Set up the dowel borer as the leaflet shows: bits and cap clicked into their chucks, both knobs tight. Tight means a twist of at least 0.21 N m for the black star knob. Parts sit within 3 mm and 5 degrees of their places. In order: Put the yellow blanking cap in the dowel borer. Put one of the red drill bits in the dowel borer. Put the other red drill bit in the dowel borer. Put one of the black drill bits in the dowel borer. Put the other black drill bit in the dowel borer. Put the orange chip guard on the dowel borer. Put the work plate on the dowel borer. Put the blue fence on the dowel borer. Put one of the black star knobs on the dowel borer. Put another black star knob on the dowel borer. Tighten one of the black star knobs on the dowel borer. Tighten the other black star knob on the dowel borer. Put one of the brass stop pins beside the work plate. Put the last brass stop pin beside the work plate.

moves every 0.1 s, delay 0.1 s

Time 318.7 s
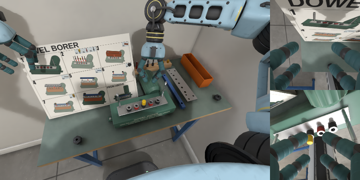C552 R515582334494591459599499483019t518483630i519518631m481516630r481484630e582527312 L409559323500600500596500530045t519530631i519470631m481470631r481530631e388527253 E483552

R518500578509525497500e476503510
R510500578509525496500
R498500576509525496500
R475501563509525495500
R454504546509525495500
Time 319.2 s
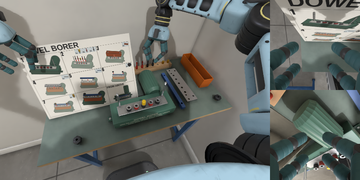C552 R521581366485595472587499450020t518482631i519518631m481518631r481482631e571528317 L410559323500600500596500530045t519530631i519470631m481470631r481530631e388527253 E483552

R442514527508524494500
R443526514507522495500
R457535506506519495500
R474538502505515496500i500501500
R488529500504510498500
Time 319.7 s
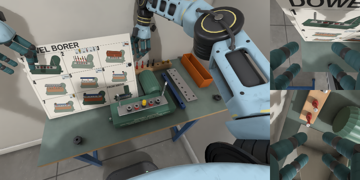C552 R502588379485598485566499425020t518482631i519518631m481518631r481482631e548535320 L410559323500600500596500530045t519530631i519470631m481470631r481530631e388527253 E483552

hold
hold
hold
hold
R501509498
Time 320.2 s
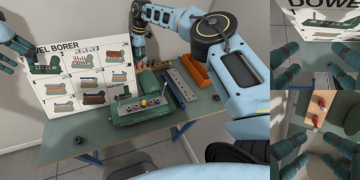C552 R499595380486598490560500420021t518482631i519519631m481518631r481482631e548536320 L410559323500600500596500530045t519530631i519470631m481470631r481530631e388527253 E483552

R501519498
R502529498
R501532498
R501531498
R501526498t500504500i500495500m500494500r500504500
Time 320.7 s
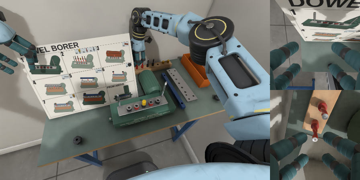C552 R499603379486598490560500420021t518482631i519519631m481518631r481482631e548540321 L410559323500600500596500530045t519530631i519470631m481470631r481530631e388527253 E483552

R501518498
R501510498t500504500
Rt500504500i500495500m500496499r500504500
Rt500504500i500496500m500497500r500504500
R501500499t500501500i500498499m500497499r500501500
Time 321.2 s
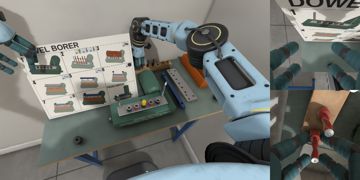C552 R499610379486598490560500420012t518486631i519514631m481513631r481486631e549543321 L410559323500600500596500530045t519530631i519470631m481470631r481530631e388527253 E483552

Rt500504498i500493497m500493497r500505498
Rt500507497i500488495m500489495r500509496
Rt500507497i500488495r500510496
R501489498t500508497i500487495m500492497r500508497
R501471498
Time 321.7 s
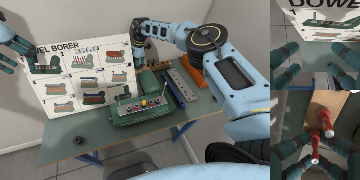C552 R499610379486599490560500420009t518488631i519513631m481505628r481492629e548543321 L410559323500600500596500530045t519530631i519470631m481470631r481530631e388527253 E483552

R504449498500498500500
R510431496500495500500e502469495
R526430491500492500500e518463494
R547442486500490500500
R557461472499489500500
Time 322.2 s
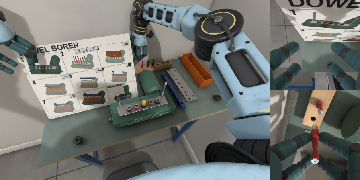C552 R502591379487599490563501422008t518488631i519512631m481504629r481492629e552533320 L410559323500600500596500530045t519530631i519470631m481470631r481530631e388527253 E483552

R554479452499489500500
R535491433499489500500
R511497420499489500500
R490499414499489500500
R476499413498489500500e520487484
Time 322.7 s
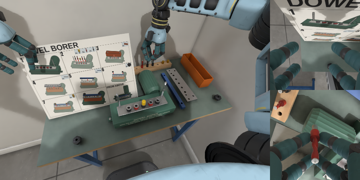C552 R518582360488599489574501432008t518488630i519512631m481504629r481492629e579523312 L409559323500600500596500530045t519530631i519470631m481470631r481530631e388527253 E483552

R469500413498489500500
R467500414498489500500
R467503416498489500500
R468508420498489500500
R474516433498491500500
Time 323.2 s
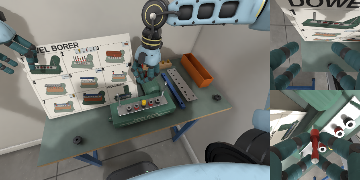C552 R507582326490599487583501444008t518488630i519512631m481504629r481492629e584517307 L410559323500600500596500530045t519530631i519470631m481470631r481530631e388527253 E483552

R482526452499493501500e483497506
R490527471
R496519485
R499509493499499501500
R500503497
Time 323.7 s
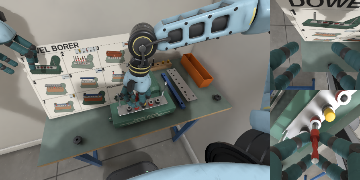C552 R500590308491599486588501452008t518488630i519512631m481504629r481492629e578516309 L410559323500600500596500530045t519530631i519470631m481470631r481530631e388527253 E483552

hold
hold
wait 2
R501501500499500499500
R501503500
R500505500
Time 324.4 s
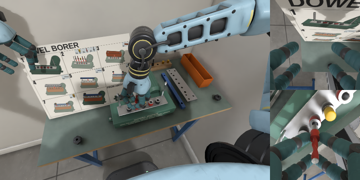C552 R500591308491598485588501452008t518488630i519512631m481504629r481492629e578516309 L410559323500600500596500530045t519530631i519470631m481470631r481530631e388527253 E483552

R500506499
R500506499
R501506499
R501504499
hold
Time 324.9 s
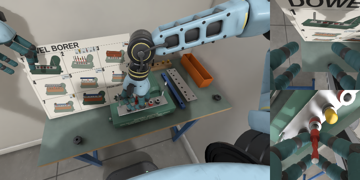C552 R499593308492598484588500452008t518488630i519512631m481504629r481492629e577517310 L410559323500600500596500530045t519530631i519470631m481470631r481530631e388527253 E483552

hold
hold
R501503499t500511496i500483493m500490495r500511495
R501507499t500519491i500471484m500478486r500523486
R501511499t500526485i500462473m500469476r500532476
R501512499t500526484i500462472m500469475
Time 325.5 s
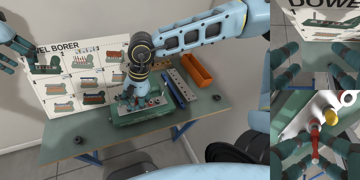C552 R500595308492598484588500452007t518488630i519512631m481504628r481493629e577517310 L410559323500600500596500530045t519530631i519470631m481470631r481530631e388527253 E483552

R500513499i500461472m500469475r500532476
R500512499
R501511499t501525486
hold
hold
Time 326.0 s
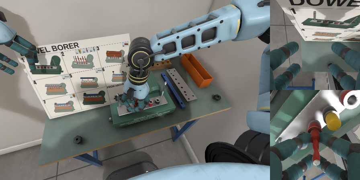C552 R499598308492599485588500452006t518489629i519512630m481503628r481494629e576518312 L409559323500600500596500530045t519530631i519470631m481470631r481530631e388527254 E483552

hold
R501501500
R501496500
R501496500
hold
R501497499
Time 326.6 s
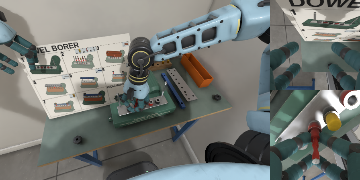C552 R500598308492598484588499452006t519489630i519512630m481503628r481494629e576518311 L409559323500600500596500530045t519530631i519470631m481470631r481530631e388527254 E483552

hold
hold
R501499499
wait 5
Rm500470475r500531476
Rm500471475r500530476
Rt500519490i500470482m500479484r500522484
Rt500506498i500491497m500496497r500505497
R501498500t500499500i500501500m500505500r500495500
Rt500497500i500503500m500507501r500493501
Rt500496500i500504500m500508501r500492501
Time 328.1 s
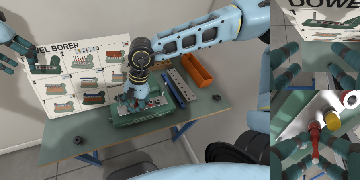C552 R500598308492598484588500452009t519487630i519513631m481505628r481492628e576518311 L410559323500600500596500530045t519530631i519470631m481470631r481530631e388527253 E483552

Rm500505501r500495501
Rm500506501r500496501
Rt500499500i500502500m500506501r500496501
Rt500499501m500506502
Rt500498501m500505502r500497501
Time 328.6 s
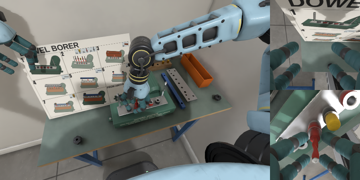C552 R500598308492598484588500452017t519483630i519517631m481513629r481485629e576518311 L410559323500600500596500530045t519530631i519470631m481470631r481530631e388527253 E483552

R500496499i500501500r500498501
R500480499
R500459499
R501438501501502500500
R504426506501505499500m500499500
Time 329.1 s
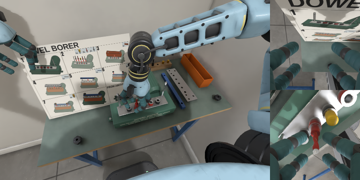C552 R500592308492598484588500452020t519482631i519518631m481519631r481481631e577517310 L410559323500600500596500530045t519530631i519470631m481470631r481530631e388527253 E483552

R510425520502508498500e510481482
R518433536502510498500e509486485
R525451554503511498500
R530470567503511497500
R529486577503511497500m500501500
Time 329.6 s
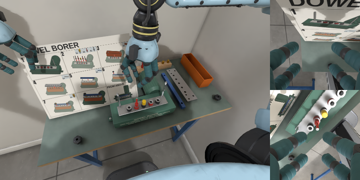C552 R504565318492599488582500443021t519481631i519518631m481518631r481481631e582511304 L410559323500600500596500530045t519530631i519470631m481470631r481530631e388527254 E483552

R525495583503511496500
R516499586504512496500e471505517
R506502586504512496500e457506521
R496506586505512496500e443511524
R489515582505512497500e434520525
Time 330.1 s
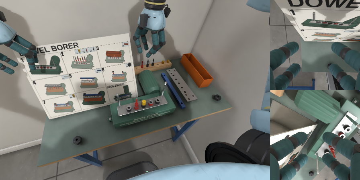C552 R512562351494599492572499431021t519481631i519518631m481519631r481481631e575514308 L409559323500600500596500530045t519530631i519470631m481470631r481530631e388527253 E483552

R487535571505512497500
R489554557505512497500
R492568539505511496500
R496572525505510497500
R498566513504509497500
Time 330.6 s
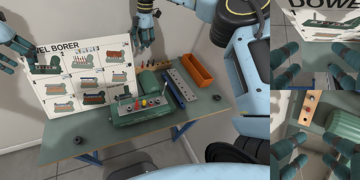C552 R508573377497600495561498421021t519481631i519518631m481519631r481481631e553525317 L410559323500600500596500530045t519530631i519470631m481470631r481530631e388527253 E483552

R499554505503507498500
R500535501
hold
R501506499501501500500
R501502499501501500500
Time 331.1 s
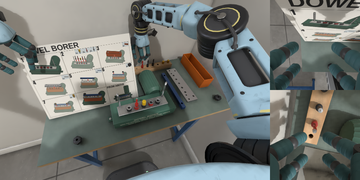C552 R507596382500600499553499415021t519481631i519518631m481519631r481481631e551533320 L410559323500600500596500530045t519530631i519470631m481470631r481530631e388527253 E483552

hold
hold
R501501499
R501508499
R501518498
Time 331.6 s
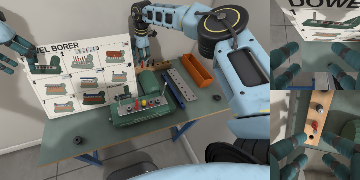C552 R507596382500600500552500415021t519481631i519518631m481519631r481481631e551533320 L410559323500600500596500530045t519530631i519470631m481470631r481530631e388527253 E483552

R501527498
R501532498
R501531499
R501526499t500506500i500495500m500495500r500504500
R501517499
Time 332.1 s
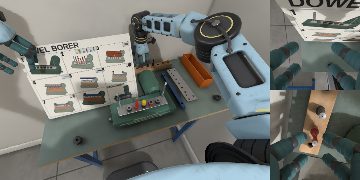C552 R507605382500600500552499415021t519481631i519518631m481519631r481481631e551538321 L410559323500600500596500530045t519530631i519470631m481470631r481530631e388527253 E483552

R501509498t500506500i500495500m500495500r500504500
R500504498t500504500i500495500m500495500r500504500
Rt500501499i500499500m500496500r500504500
Rt500502499i500498499m500499500r500501500
Rt500506498i500493497m500496498r500504498
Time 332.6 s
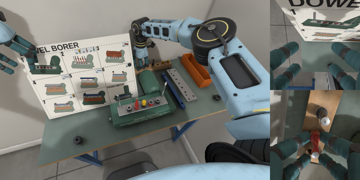C552 R507611382500600500552500415010t519487632i519514632m481513631r481486631e551540321 L410559323500600500596500530045t519530631i519470631m481470631r481530631e388527253 E483552

R501500499t500509497i500488495m500491496r500508496
Rt500510496i500486494m500489495r500511495
R501489499
R501471499r500505498
R502449497500491500500m500495498
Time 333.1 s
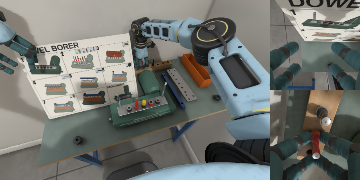C552 R507611382500600500552500415008t519489631i519513631m481506628r481493628e551540321 L410559323500600500596500530045t519530631i519470631m481470631r481530631e388527253 E483552

R503431494500475500500e503469493
R507421487500461500500
R514420477500452500500
R523431462499449500500
R533449447499448500500
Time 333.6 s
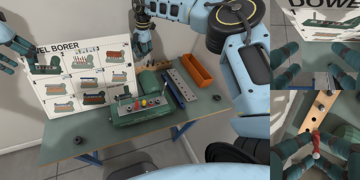C552 R508589380500600500573500432008t519489631i519513631m481505628r481493628e556527318 L410559323500600500596500530045t519530631i519470631m481470631r481530631e388527253 E483552

R538469433499447500500
R537484423499447500500e572490471
R529493416499447500500e564498470
R519498412498447499500e552503473
R508502410498447499500e540507478
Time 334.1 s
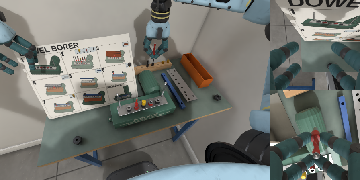C552 R521572354500600502600500505008t519489631i519513631m481505628r481493628e583519308 L409559323500600500596500530045t519530631i519470631m481470631r481530631e388527253 E483552

R499506411498447499500e528507484
R494519419498449499500e518508491
R493536432498450499500
R495548451498458499500
R497551471498468500500
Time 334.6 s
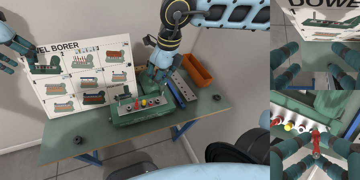C552 R522577321501600502571498570008t519489631i519513631m481505628r481493628e596522302 L409559323500600500596500530045t519530631i519470631m481470631r481530631e388527254 E483552

R499541485498480501500
R500525493499490501500
hold
hold
R500500499
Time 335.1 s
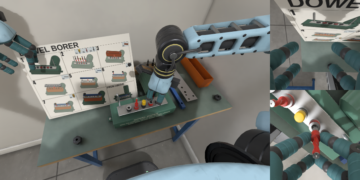C552 R521591314501600500547499588008t519489631i519513631m481505628r481493628e596527304 L409559323500600500596500530045t519530631i519470631m481470631r481530631e388527253 E483552

hold
hold
hold
R500501499
R499504499
